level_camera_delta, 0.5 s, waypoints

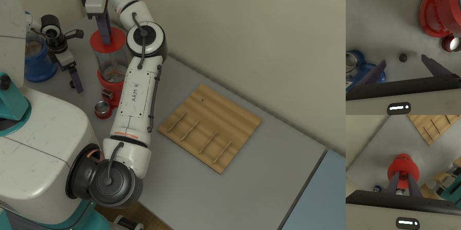R -214 699 777, 0 100 0, -1 0 -100, 30. L -403 951 815, 0 100 0, 60 0 -80, 128. Base. Camera 996, 0 83 56, 100 0 0

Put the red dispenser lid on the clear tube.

R500512500500500500470 L500500500 B500500500
